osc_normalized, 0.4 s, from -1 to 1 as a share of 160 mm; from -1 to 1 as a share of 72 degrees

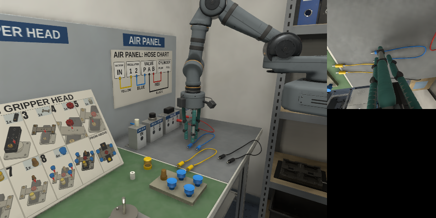R 473 206 42, 0 0 -100, 75 -66 0, 33. Base. Camera -39 897 394, 68 -69 -26, -71 -70 0

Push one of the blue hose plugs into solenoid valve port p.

[-0.022, -0.002, -0.148, 0.000, 0.000, -0.007, 0.48, 0.000, 0.000, 0.000]
